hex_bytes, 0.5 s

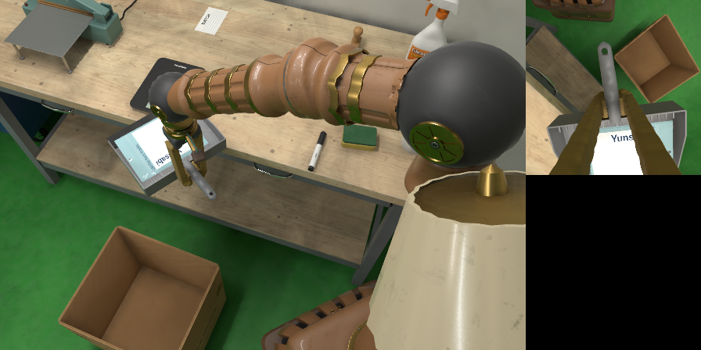R -175 982 600, -3 100 8, -79 3 -61, 17. Camera 1979, 0 86 52, 100 0 0

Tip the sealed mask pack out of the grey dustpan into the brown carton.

9FECF0AF07C383C548FF3
